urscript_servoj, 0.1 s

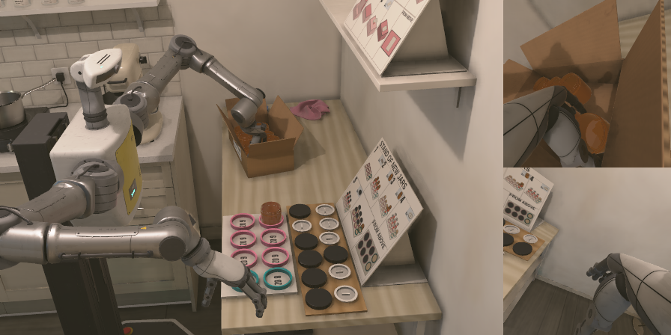R joints 83 124 -87 116 -87 48 -156, 447 -515 252, 0 0 -100, 99 -17 0, 104, tips 9 -10 133, 25 112 135, 6 113 135, -11 113 131. L joints 84 92 -106 108 -111 65 -77, 492 480 59, -12 -17 -98, -46 -86 21, 54, tips 11 -3 134, 16 -99 135, 7 -47 80, -11 -44 71. Torso joints 718. Base. Camera 539 -1391 1101, -3 86 -50, 100 1 -5
servoj([1.4446, 2.1560, -1.5227, 2.0234, -1.5225, 0.8348, -2.7210]) # right
rq_move(0) # right
set_thumb([0.009, -0.010, 0.133]) # right
set_index([0.025, 0.112, 0.135]) # right
set_middle([0.006, 0.113, 0.135]) # right
set_ring([-0.011, 0.113, 0.131]) # right
servoj([1.4652, 1.5983, -1.8546, 1.8882, -1.9340, 1.1283, -1.3377]) # left
rq_move(122) # left
set_thumb([0.011, -0.003, 0.134]) # left
set_index([0.016, -0.099, 0.135]) # left
set_middle([0.007, -0.047, 0.080]) # left
set_ring([-0.011, -0.044, 0.071]) # left
set_torso([0.718])
set_base([0.000, 0.000, 0.0000])

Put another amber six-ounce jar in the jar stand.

set_middle([0.007, 0.113, 0.135]) # right
servoj([1.4565, 1.5929, -1.8556, 1.8884, -1.9445, 1.1214, -1.3264]) # left
set_thumb([0.010, -0.003, 0.134]) # left
set_base([0.000, 0.000, -0.0001])
